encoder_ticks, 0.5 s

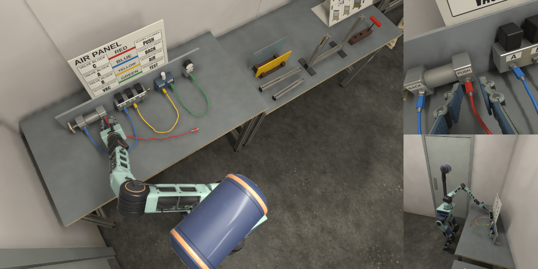R joints -70 63 -47 101 23 -10 -145, 663 277 94, 81 -3 -58, -4 -100 0, 34. Torso joints 388. Base. Camera -42 223 1376, 30 -23 -93, -52 -85 4
1254,2766,1513,3199,2310,1940,401,34,388,0,0,2048

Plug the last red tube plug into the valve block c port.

1080,2880,1313,3251,2449,2166,543,37,388,0,0,2048
